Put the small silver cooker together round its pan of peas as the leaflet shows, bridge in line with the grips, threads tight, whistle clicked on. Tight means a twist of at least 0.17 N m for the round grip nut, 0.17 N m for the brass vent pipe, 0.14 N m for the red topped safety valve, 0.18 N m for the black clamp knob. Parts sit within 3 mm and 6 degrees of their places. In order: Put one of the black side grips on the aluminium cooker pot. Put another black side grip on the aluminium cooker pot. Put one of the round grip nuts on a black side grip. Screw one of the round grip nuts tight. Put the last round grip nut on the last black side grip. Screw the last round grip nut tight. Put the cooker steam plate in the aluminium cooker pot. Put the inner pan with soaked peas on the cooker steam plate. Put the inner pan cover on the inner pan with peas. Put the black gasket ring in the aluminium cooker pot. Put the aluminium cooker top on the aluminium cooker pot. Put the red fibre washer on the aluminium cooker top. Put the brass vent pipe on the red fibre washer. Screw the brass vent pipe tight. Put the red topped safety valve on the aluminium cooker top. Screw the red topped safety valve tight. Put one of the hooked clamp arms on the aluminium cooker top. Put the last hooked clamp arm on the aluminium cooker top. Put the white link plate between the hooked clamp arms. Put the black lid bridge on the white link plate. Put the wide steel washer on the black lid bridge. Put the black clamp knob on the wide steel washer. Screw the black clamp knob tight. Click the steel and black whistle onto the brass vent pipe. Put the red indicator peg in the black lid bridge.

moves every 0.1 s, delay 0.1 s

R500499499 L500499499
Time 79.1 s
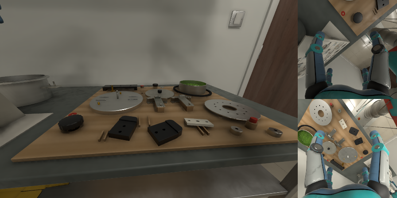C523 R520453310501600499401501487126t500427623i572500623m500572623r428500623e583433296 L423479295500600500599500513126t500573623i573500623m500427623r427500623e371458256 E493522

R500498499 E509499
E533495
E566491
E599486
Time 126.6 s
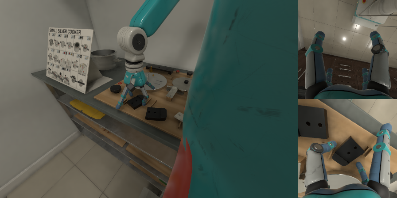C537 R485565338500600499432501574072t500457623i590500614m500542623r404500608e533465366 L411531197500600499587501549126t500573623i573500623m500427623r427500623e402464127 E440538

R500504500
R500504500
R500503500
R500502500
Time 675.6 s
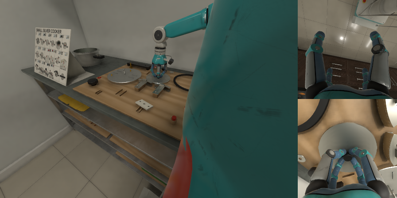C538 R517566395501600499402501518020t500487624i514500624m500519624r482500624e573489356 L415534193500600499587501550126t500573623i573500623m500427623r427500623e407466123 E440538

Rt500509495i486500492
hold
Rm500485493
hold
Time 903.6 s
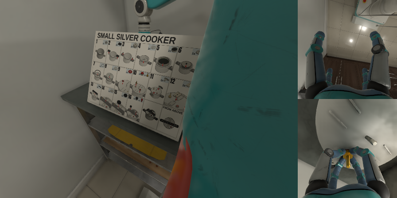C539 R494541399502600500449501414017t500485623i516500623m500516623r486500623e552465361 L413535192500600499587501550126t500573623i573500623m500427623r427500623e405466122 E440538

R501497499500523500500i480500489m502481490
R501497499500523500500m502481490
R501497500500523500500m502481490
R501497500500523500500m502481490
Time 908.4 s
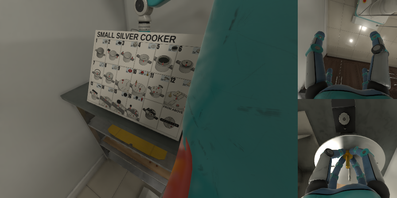C539 R495540399499600500598501521017t500486622i516500623m500516623r486500623e551461361 L413534192500600499587501550126t500573623i573500623m500427623r427500623e405466122 E440538

Rm503481489
Rm503481489
Rm503481489
Rm503481489
Rt501509495i484500491m502484492r515500492
Rt500504498i494500497m501494497r506500497
Rt500499500i501500500m500501500r499500500
Rt500498500i502500500m500502500r498500500
Rt500497500i503500500m500503500r497500500
Rt500496499i503500499m500503499r497500499
Rt500497500
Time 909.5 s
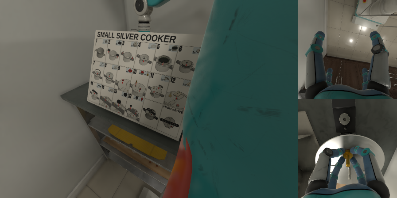C539 R495540399499600500598501521023t500483623i519500623m500519624r483500624e551461361 L413534192500600499587501550126t500573623i573500623m500427623r427500623e405466122 E440538

Ri501500500r496500500
Ri501500500
Rt500499500
R501499500i501500500r499500500
hold
R501498500
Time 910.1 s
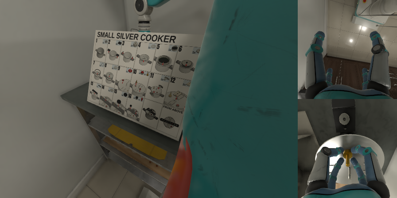C539 R495540399499600500598501521029t500479623i522500623m500521623r478500623e551461361 L413534192500600499587501550126t500573623i573500623m500427623r427500623e405466122 E440538

R501498500
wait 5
R501499500
hold
hold
R500499499
hold
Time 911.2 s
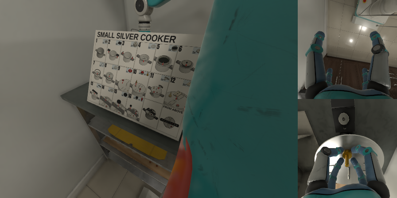C539 R495540399499600500598501521029t500479623i522500623m500521623r478500623e551461361 L413534192500600499587501550126t500573623i573500623m500427623r427500623e405466122 E440538

R501498500500490500500
R501498500500470500500
R501498500500454501500
R501498499500448501500e501499500
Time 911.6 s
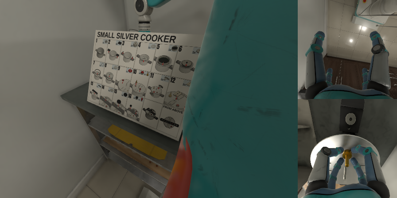C539 R495540399499600500587501549029t500479623i522500623m500521623r478500623e551461361 L413534192500600499587501550126t500573623i573500623m500427623r427500623e405466122 E440538

R500497499500448500500
R500498499500448500500
R501499500500447500500
R501498500500448501500
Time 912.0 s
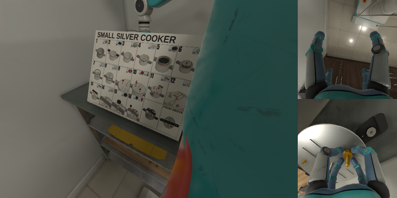C539 R495540399499600499527501596029t500479623i522500623m500521623r478500623e551462361 L413534192500600499587501550126t500573623i573500623m500427623r427500623e405466122 E440538

R501498500500448501500e500499500
R501498500500448500500
R500498500500448500500
R500498500500447500500
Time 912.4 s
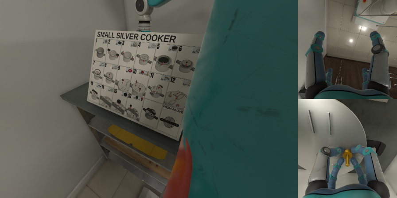C539 R495540399500600498451501587029t500479623i522500623m500521623r478500623e552462361 L413534192500600499587501550126t500573623i573500623m500427623r427500623e405466122 E440538

R500498500500447500500
R500498500500448500500
R501498500500448500500e500499500
R501498500500447501500
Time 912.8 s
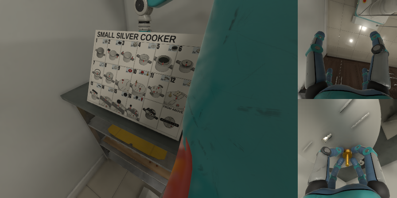C539 R494540399501600499404501527029t500479623i522500623m500521623r478500623e552463361 L413534192500600499587501550126t500573623i573500623m500427623r427500623e405466122 E440538

R500498499500447501500
R500499499500448500500
R500499499500448500500
R500499500500448500500e498499500
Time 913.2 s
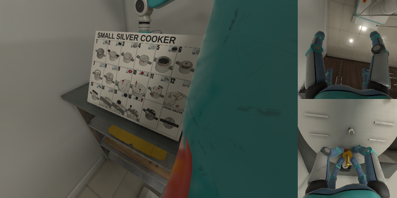C539 R494541399501600499413501451029t500479623i522500623m500521623r478500623e552464361 L413535192500600499587501550126t500573623i573500623m500427623r427500623e405466122 E440538

R501498499500448500500
R501497500500448500500
R501498500500447500500
R500499500500447501500
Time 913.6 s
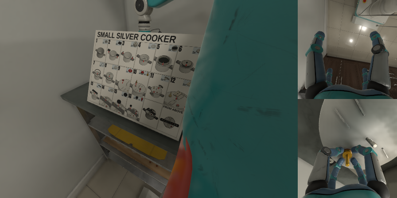C539 R495540399501600500473501404029t500479623i522500623m500521623r478500623e552464361 L413534192500600499587501550126t500573623i573500623m500427623r427500623e405466122 E440538

R500499499500458501500
R501499499500478500500
hold
R500498500
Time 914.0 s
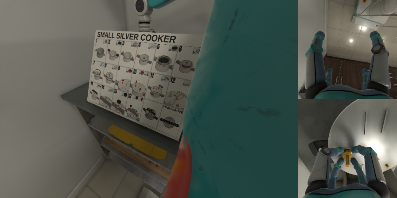C539 R495540399501600500521500402029t500479623i522500623m500521623r478500623e553465361 L413534192500600499587501550126t500573623i573500623m500427623r427500623e405466122 E440538

hold
Rt500504500i496500500m500496500r505500500
hold
Rm500496500r505500500
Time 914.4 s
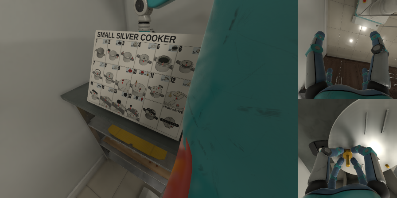C539 R495540399501600500521500402026t500481623i520500623m500520623r480500623e552465361 L413534192500600499587501550126t500573623i573500623m500427623r427500623e405466122 E440538

Rt500504500i496500500m500495500r505500500
Rt500504500i496500500r505500500
Rt500499500i499500500m500499499r502500499
Rt500506496i489500495m500489494r511500494
Rt500514492i479500488m500479488r521500487
Rt500520488i472500481m500473482r528500481
Rt500518489i473500482m500474483r527500482
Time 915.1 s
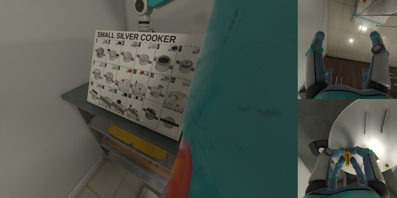C539 R495540399501600500521500402019t500484622i517500623m500516622r485500623e552465361 L413534192500600499587501550126t500573623i573500623m500427623r427500623e405466122 E440538

Ri474500483
Rt500517490
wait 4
R501498500500503500500
R501498500500507500500
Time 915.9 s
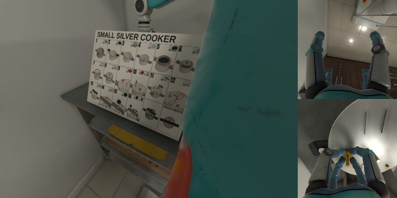C539 R495540399501600500520500402018t500485622i516500622m500516622r485500622e552465361 L413534192500600499587501550126t500573623i573500623m500427623r427500623e405466122 E440538

R501498499500511500500
R501498499500514500500
R501497499500516500500
R501497499500517500500
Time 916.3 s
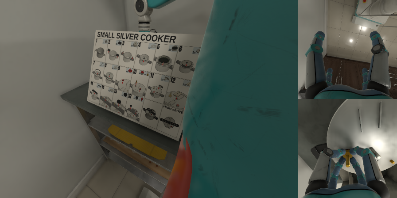C539 R495541399501600500503500400018t500485622i516500622m500516622r485500622e552465361 L413534192500600499587501550126t500573623i573500623m500427623r427500623e405466122 E440538

R501497499500516500500e498495500
R501497499500515500500
R501497499501512500500
R501497500501508500500
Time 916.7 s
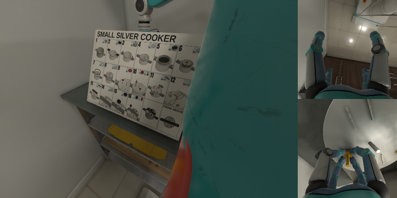C539 R495540398501600500480500402018t500485622i516500622m500516622r485500622e552463361 L413534192500600499587501550126t500573623i573500623m500427623r427500623e405466122 E440538

R501497500500506500500
R500497500500505500500
R500498499500498500500
hold
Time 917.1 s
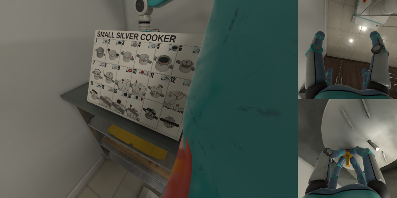C539 R495540399501600500473501404018t500485622i516500622m500516622r485500622e552463361 L413534192500600499587501550126t500573623i573500623m500427623r427500623e405466122 E440538

hold
hold
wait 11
R501498500500504500500
R501498500500508500500
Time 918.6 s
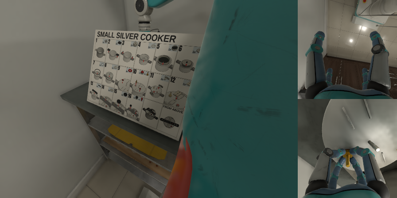C539 R495540398501600500475501403018t500485622i516500622m500516622r485500622e552463361 L413534192500600499587501550126t500573623i573500623m500427623r427500623e405466122 E440538

R501498500500509500500
R501498500500509500500
R501498500501510500500
R501498500501509500500
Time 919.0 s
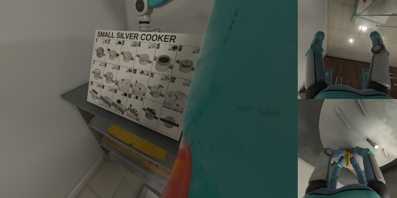C539 R495540399501600500462501407018t500485622i516500622m500516622r485500622e552463361 L413534192500600499587501550126t500573623i573500623m500427623r427500623e405466122 E440538

R501498499500507500500
R500498499500505500500
R501499500500500500500
hold
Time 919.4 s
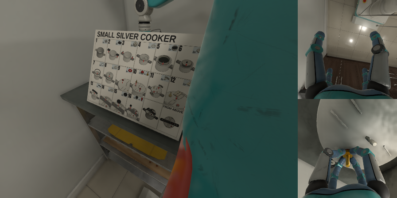C539 R495540399501600501455501411018t500485622i516500622m500516622r485500622e552463361 L413534192500600499587501550126t500573623i573500623m500427623r427500623e405466122 E440538

R501498500500499500500
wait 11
Ri474500483m501475484r526500483
hold
hold
hold
hold
hold
hold
R500499499500503500500
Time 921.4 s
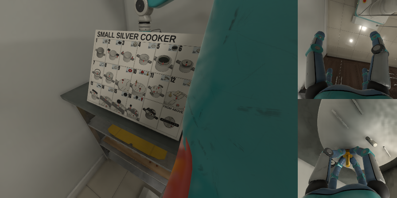C539 R495540399501600501457501410018t500485622i516500622m500516622r485500622e552463361 L413534192500600499587501550126t500573623i573500623m500427623r427500623e405466122 E440538

R500499499500504500500
R500498500500505500500
R500498500500505500500
R500498500500505500500
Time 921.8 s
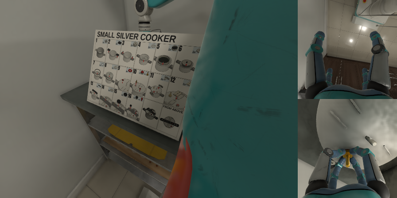C539 R495540399501600501453501412018t500485622i516500622m500516622r485500622e552463361 L413534192500600499587501550126t500573623i573500623m500427623r427500623e405466122 E440538

R501499500500505500500
R501499500500504500500
R501499500500503500500
hold
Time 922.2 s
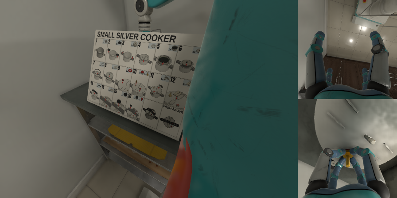C539 R495540399501600500448501415018t500485622i516500622m500516622r485500622e552464361 L413534192500600499587501550126t500573623i573500623m500427623r427500623e405466122 E440538

R501499499500502500500
R501499499500502500500
R501499500500502500500
R501498500500503500500
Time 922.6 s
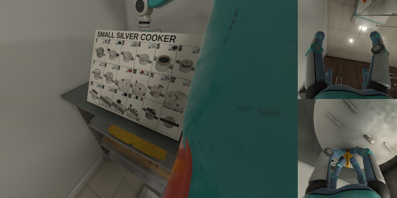C539 R495541399501600500446501416018t500485622i516500622m500516622r485500622e552464361 L413534192500600499587501550126t500573623i573500623m500427623r427500623e405466122 E440538

R500496499i474500482m501476485r524500484
R500496498500502501500
hold
R500496499500502500500
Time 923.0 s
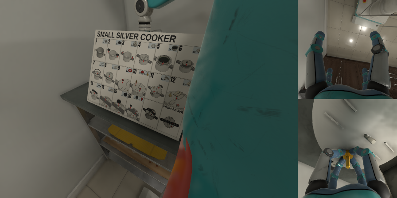C539 R495541399501600500443501418017t500485622i516500622m500515622r486500622e552464361 L413534192500600499587501550126t500573623i573500623m500427623r427500623e405466122 E440538

Rm501476485
R500496499500503500500m501476485
R500496499500505500500m501476485
R500497499500506500500m501476485
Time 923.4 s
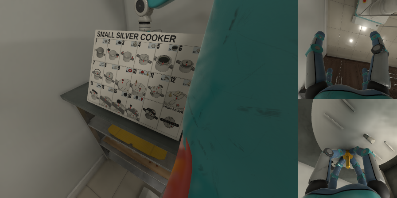C539 R495541399501600500441501419017t500485622i516500622m500515622r486500622e552464361 L413534192500600499587501550126t500573623i573500623m500427623r427500623e405466122 E440538

R500497499501505500500m501476485
Rm501476485
Rm502476485
Rm502476485
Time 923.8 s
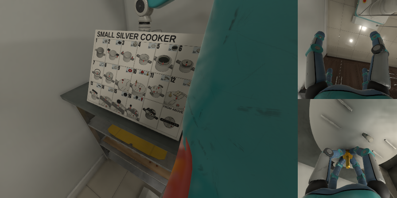C539 R495541399501600501436501423017t500485622i516500622m500515622r486500622e553463361 L413534192500600499587501550126t500573623i573500623m500427623r427500623e405466122 E440538

Rm502476485
Rm502476485
Rm502476485
Rm502476485
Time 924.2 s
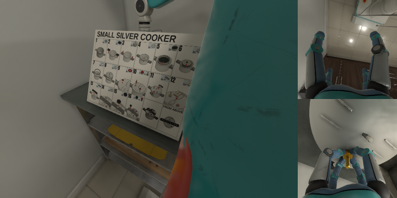C539 R495541399501600501436501423017t500485622i516500622m500515622r486500622e553463361 L413534192500600499587501550126t500573623i573500623m500427623r427500623e405466122 E440538

Rm502476485
Rm502476485
Rm502476485
Rm502476485r524499484
Ri474499482m502476485r524499484
Ri474499482m502476485r524499484
Ri474499482m502476485r524499484
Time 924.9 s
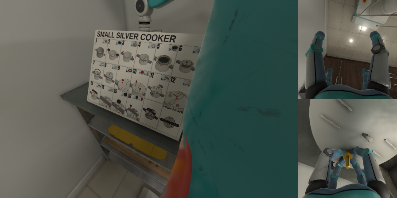C539 R495541399501600501436501423017t500485622i516500622m500515622r486500622e553463361 L413534192500600499587501550126t500573623i573500623m500427623r427500623e405466122 E440538

Ri474499482m502476485r524499484
Ri474499482m502476485r524499484
Ri474499482m502476485r524499484
Ri474499482m502476485r524499484
Ri474499482m502476485r524499484
Ri474499482m502476485r524499484
Ri474499482m502477485r524499484
Ri474499482m502477486r524499485
Ri474499482m502477486r524499485
Ri474499482m502477486r524499485
Ri474499482m502477486r524499485
Rt501524483i465499471m502467475r533499473
Ri465499471m502467475r533499473
Ri465499471m502467475
Ri465499471m502468475r533499474
Ri465499471m502468475r533499474
Ri466499471m502468475r533499474
Ri466499471m502468475r533499474
Ri465499471m502468475r533499474
Ri466499471m502468475r533499474
Ri466499471m502468475r533499474
Ri466499471m502468475r533499474
R501496499500501500500i466499471m502468475r533499474
R500496498500503500500i465499471m502468475r533499474
R500497498500504500500i465499471m502468475r533499474
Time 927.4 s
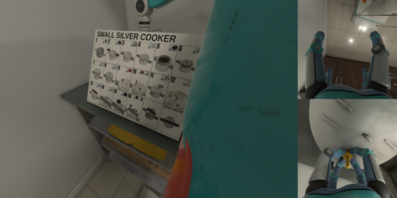C539 R495541399501600501436501423016t500486621i515500621m500515621r487500622e553463361 L413534192500600499587501550126t500573623i573500623m500427623r427500623e405466122 E440538

R500497498500504500500i465499471m502468475r533499474
R501497498499504500500i465499471m502468475r533499474
R501497498499504500500i465499471m503468475r533499474
R500497498500504500500t501524484i466499471m503468476r533499474
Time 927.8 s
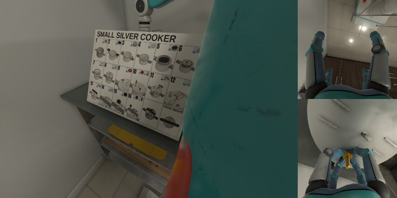C539 R495541399501600501432501426016t500486621i515500621m500515621r487500622e553463361 L413534192500600499587501550126t500573623i573500623m500427623r427500623e405466122 E440538

R500497498500504499500t501524484i465499471m503468476r533499475
R500497499500504499500i465499471m503468476r533499475
Rt501524483i465499471m503468476r533499474
Rt501522484i468499472m502470477r531499475
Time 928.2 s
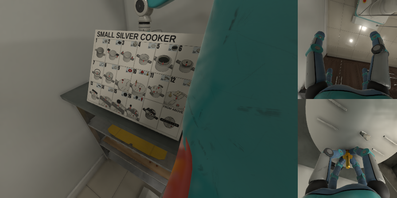C539 R495541399502600500429501430012t500487621i513500621m500513621r488500621e552464361 L413534192500600499587501550126t500573623i573500623m500427623r427500623e405466122 E440538

Rt501521485i468499473m502470477r529499477
Rt501521485i468499473m502470477r529499477
Rt501521485i468499473m503470477r529499477
Ri468499473m503470477r529499477
Rt501522484i469499473m503470476r529499477
Ri469500475m500468473r531500473
Rr531500474
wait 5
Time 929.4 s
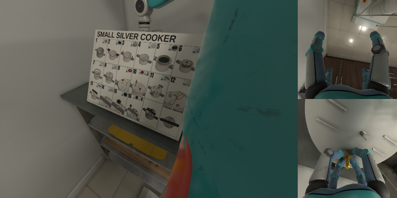C539 R495541399502600500428501430012t500488621i512500620m500512621r490500621e552464361 L413534192500600499587501550126t500573623i573500623m500427623r427500623e405466122 E440538

hold
Rt500516490i477500484m500476483r524500483
Rt500505497i492500496m500492496r508500496
Rt500499500i501500500m500501500r499500500
Rt500497500i502500500m500502500r498500500
Rt500497500i503500500m500504500r497500500
R501497499
Rt500499500r499500499
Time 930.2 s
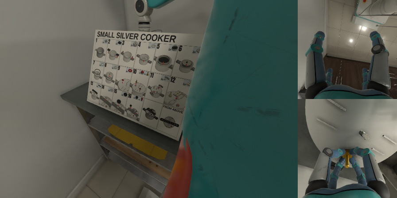C539 R494541399502600500428501430017t500484621i515500621m500514621r486500622e552464361 L413534192500600499587501550126t500573623i573500623m500427623r427500623e405466122 E440538

hold
hold
hold
Rt500501500
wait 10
Rt500497500i503500500m500504500r496500500
Rt500495501i505500501m500506501r494500501
Rt500494501i506500502m500506501r493500502
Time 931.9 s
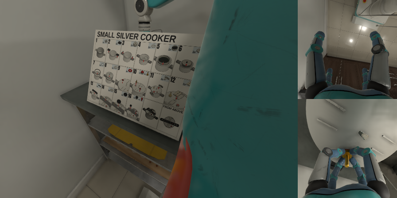C539 R495540399502600500428502430021t500483621i517500621m500517621r484500621e552464361 L413534192500600499587501550126t500573623i573500623m500427623r427500623e405466122 E440538

Rt500495501i505500502m500505501r494500502
Ri504500501m500503501
Rt500498501
hold
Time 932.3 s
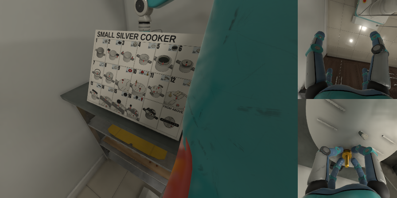C539 R495541399502600500428501430033t500477623i523500623m500523623r477500623e552464361 L413534192500600499587501550126t500573623i573500623m500427623r427500623e405466122 E440538

hold
hold
hold
Ri500500501
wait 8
R501499500
hold
hold
hold
hold
Rt500505500i494500500m500496500r504500500
hold
Rt500505500i494500500m500496500r505500500
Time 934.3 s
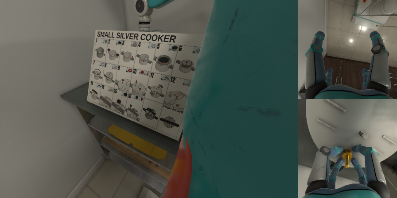C539 R495541399502600500428502430033t500477623i523500624m500523623r477500623e552464361 L413534192500600499587501550126t500573623i573500623m500427623r427500623e405466122 E440538

Rt500505500i494500499m500495500r505500500
Rt500505500i494500499r505500500
Rt500505500i494500500m500495500r505500500
Rt500500499i499500500m500495500r501500500
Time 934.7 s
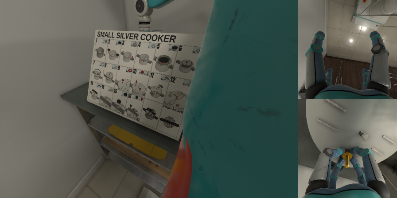C539 R495541399502600500428502430022t500483624i517500623m500518623r482500623e552464361 L413534192500600499587501550126t500573623i573500623m500427623r427500623e405466122 E440538

Rt500503499i497500499m500498500r503500499
R500499500t500511495i485500492m500487494r514500493
Rt500520489i474500483m500477485r525500484
Rt500523485i468500477m500470478r531500478
Rm500471479r530500479
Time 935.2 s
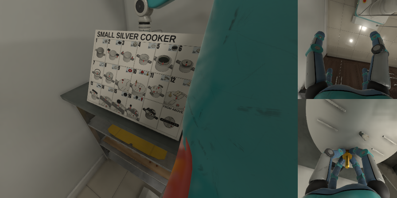C539 R495541399502600500428502430018t500485623i515500623m500516623r484500623e552464361 L413534192500600499587501550126t500573623i573500623m500427623r427500623e405466122 E440538

Rr529500480
R500497499500500501500t500521487i470500479
hold
hold
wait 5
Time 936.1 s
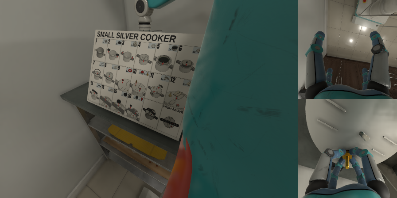C539 R495541399501600500428501430013t500487622i513500622m500513622r486500622e552464361 L413534192500600499587501550126t500573623i573500623m500427623r427500623e405466122 E440538

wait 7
R500497500500502500500
R499497499500504500500
R499498499500505500500
R499497499500505501500
